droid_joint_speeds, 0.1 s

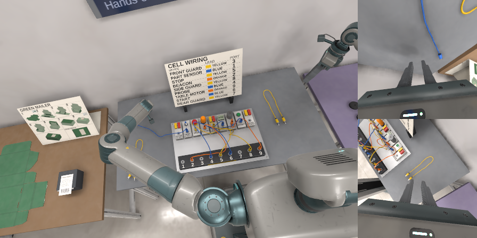R joints 81 58 -68 97 -79 94 -5, 602 -339 278, 0 30 -95, 71 -68 -21, 26. L joints 91 56 -124 82 -124 47 -96, 726 578 62, 44 32 -84, -58 81 0, 29. Torso joints 776. Base. Camera 29 250 1163, 47 7 -88, -13 -98 -15

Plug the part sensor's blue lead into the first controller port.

[0.00, 0.00, 0.00, 0.00, 0.00, 0.00, 0.00, 0.79, -0.07, 0.08, 0.01, -0.11, 0.00, 0.01, 0.11, 0.68, 0.000, 0.000, 0.000, 0.00]
